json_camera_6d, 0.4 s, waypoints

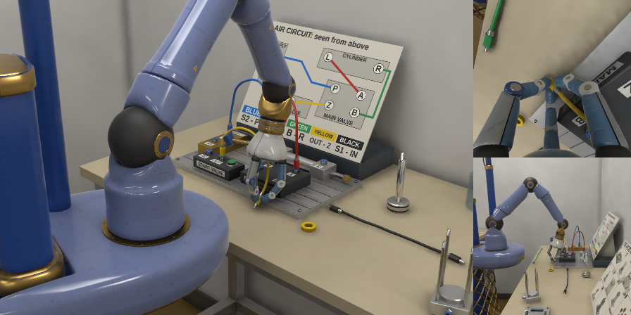R 50 87 1581, -17 97 19, 61 -5 79, 8, tips 0 -10 145, 12 5 146, -12 4 145. Base. Camera 731, 0 -92 -40
{"arm": {"position": [0.050, 0.087, 1.581], "rotation": [-0.773, -0.252, 0.583, 0.611, -0.048, 0.790], "gripper": 0.008, "thumb": [0.000, -0.010, 0.145], "index": [0.012, 0.005, 0.146], "middle": [-0.012, 0.004, 0.145]}, "base": [0.000, 0.000, 0.000]}

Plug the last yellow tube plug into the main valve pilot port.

{"arm": {"position": [0.050, 0.082, 1.581], "rotation": [-0.773, -0.252, 0.581, 0.610, -0.049, 0.791], "gripper": 0.000, "thumb": [0.000, -0.003, 0.141], "index": [-0.003, -0.002, 0.137], "middle": [0.002, -0.001, 0.137]}, "base": [0.000, 0.000, 0.000]}
